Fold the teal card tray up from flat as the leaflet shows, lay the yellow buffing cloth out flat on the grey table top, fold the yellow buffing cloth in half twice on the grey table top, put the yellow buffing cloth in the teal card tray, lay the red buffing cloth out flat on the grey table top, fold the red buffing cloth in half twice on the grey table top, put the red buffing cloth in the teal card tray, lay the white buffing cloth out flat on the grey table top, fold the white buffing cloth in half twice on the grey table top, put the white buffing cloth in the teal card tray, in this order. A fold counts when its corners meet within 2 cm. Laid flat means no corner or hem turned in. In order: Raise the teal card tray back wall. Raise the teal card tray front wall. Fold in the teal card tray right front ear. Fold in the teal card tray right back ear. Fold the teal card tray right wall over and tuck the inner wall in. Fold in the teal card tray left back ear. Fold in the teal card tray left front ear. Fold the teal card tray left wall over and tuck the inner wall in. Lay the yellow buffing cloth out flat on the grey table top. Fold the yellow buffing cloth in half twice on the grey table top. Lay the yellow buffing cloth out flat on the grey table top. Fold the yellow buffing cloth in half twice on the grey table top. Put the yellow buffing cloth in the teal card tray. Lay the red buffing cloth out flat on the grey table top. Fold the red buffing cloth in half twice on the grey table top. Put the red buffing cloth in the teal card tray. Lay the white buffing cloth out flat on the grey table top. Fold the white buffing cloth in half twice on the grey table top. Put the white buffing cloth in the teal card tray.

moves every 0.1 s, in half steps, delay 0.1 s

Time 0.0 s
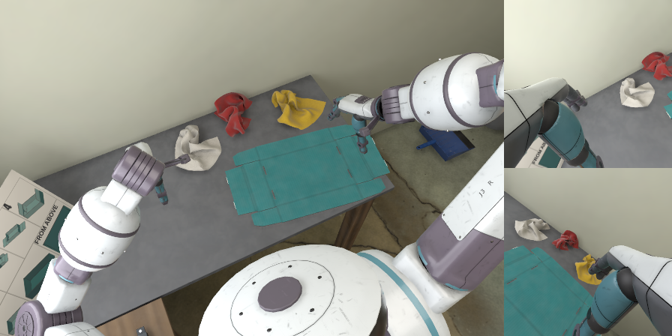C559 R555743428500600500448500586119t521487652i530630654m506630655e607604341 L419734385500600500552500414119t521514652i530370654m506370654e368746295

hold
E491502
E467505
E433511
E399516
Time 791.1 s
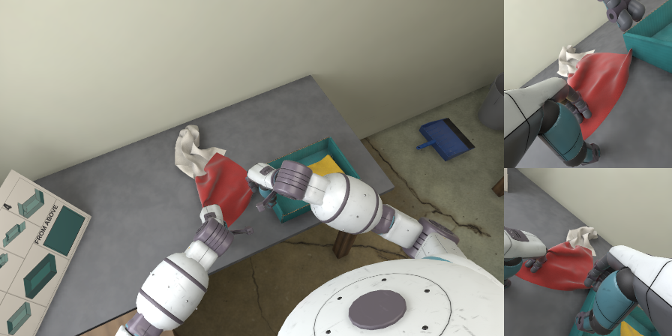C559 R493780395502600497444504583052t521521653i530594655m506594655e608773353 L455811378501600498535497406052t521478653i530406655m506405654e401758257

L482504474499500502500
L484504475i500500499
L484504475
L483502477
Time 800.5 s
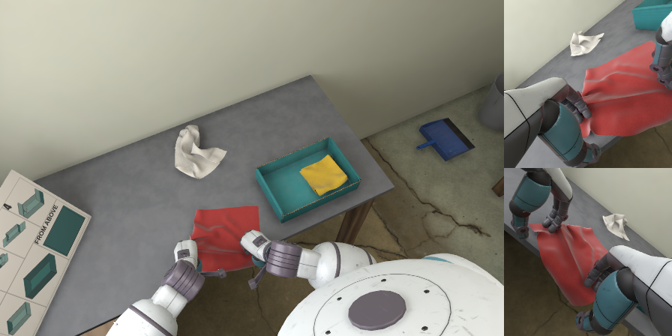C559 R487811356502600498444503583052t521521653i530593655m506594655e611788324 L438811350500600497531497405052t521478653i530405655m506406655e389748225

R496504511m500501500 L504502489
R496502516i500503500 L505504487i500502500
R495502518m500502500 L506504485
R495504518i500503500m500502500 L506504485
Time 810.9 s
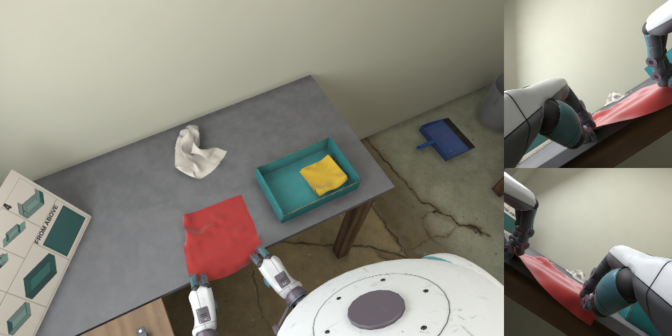C559 R487813356458565564464424554000t521551653i530565655m506563654e634785293 L444813338476564573520577439000t521452655i530434656m506437656e410761187

Rt501505498i500496498m501500500 Lt501488497i500508498m500505498
Ri500495498 Lt501484495i499509496m501506497
Rt501509497i500493497m500499499 Li499509497
hold
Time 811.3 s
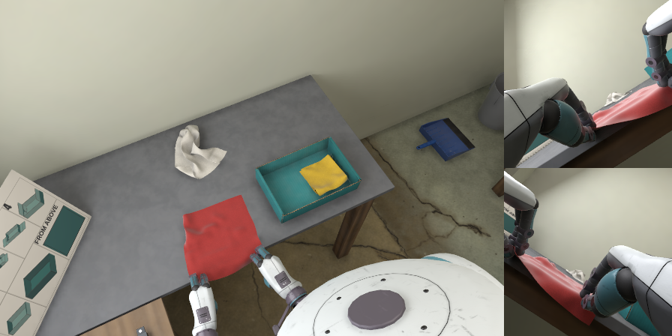C559 R487813356458565564464424554000t521551653i530565655m506563654e634785293 L444813338476564573519577439000t521451654i530435656m506437656e410761187

hold
hold
Rm500499500
hold
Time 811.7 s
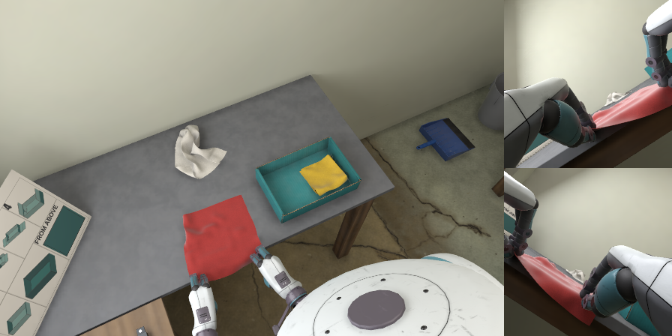C559 R487813356458565564464424554000t521551653i530564655m506562653e634785293 L444813338476564573519577439000t521451655i530436655m506437655e410761187

hold
hold
hold
hold
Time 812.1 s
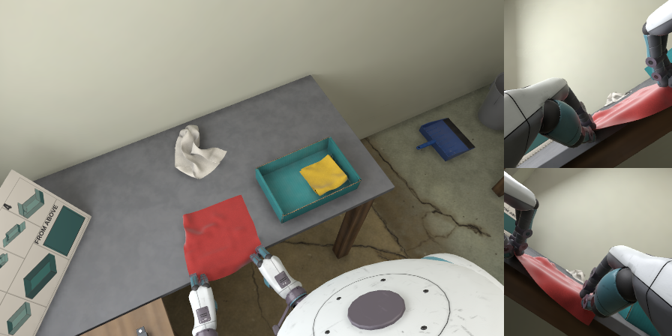C559 R487813356458565564464424554000t521551653i530564655m506562654e634785293 L444813338476564573519577439000t520452655i530436655m506438655e410761187

hold
hold
hold
hold
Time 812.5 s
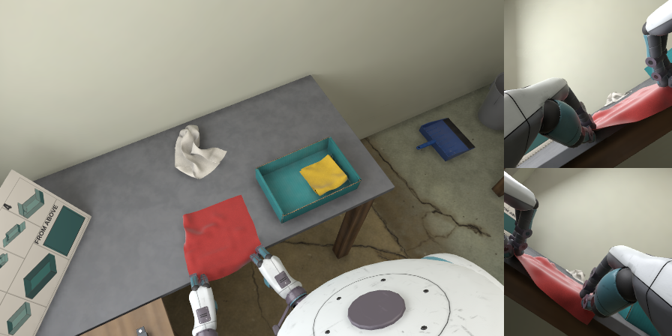C559 R487813356458565564464424554000t521551653i530564655m506562654e634785293 L444813338476564573519577439000t520452655i530436655m506437655e410761187

hold
hold
hold
hold
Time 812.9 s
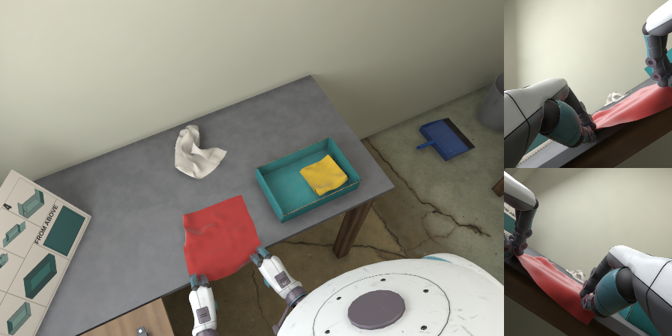C559 R487813356458565564464424554000t521551653i530564655m506562654e634785293 L444813338476564573519577439000t520452655i530436655m506438655e410761187

hold
hold
R501500498i499494498
R502498496t501505499i499496499m500501500
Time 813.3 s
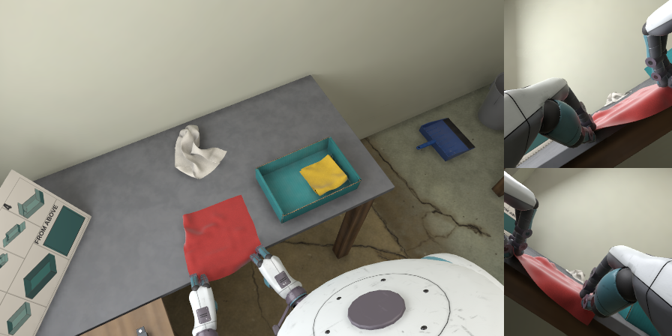C559 R487813356458564564464424554000t521551653i530564655m506562654e634785293 L444813338476564573519577439000t520452655i530437655m506438655e410761187

R502494496t501497500i500503500m500506501
R501492498i500502500m500504501
R501498503t501495501i500507501m500506501
R499506506t500498501i500502500m500502500
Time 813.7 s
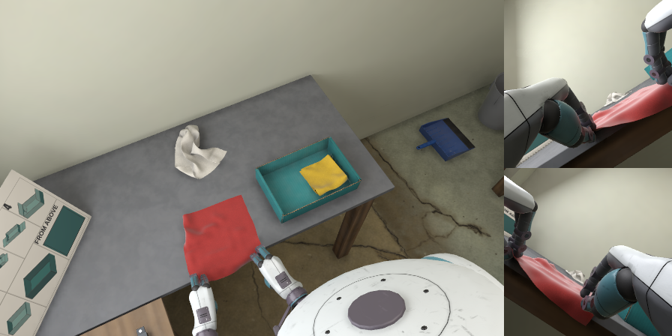C559 R488812356458564564464424554000t521549653i530567655m506567654e635785292 L444813338476564573519577439000t520452655i530437655m506438655e410761187

R498508508t500495500i500504499m500505500
R499508506502500501500t500499500i500500499m500501500
R500508504t500496500i500504500m500504500
R500508504t500498500i500502500m500501500
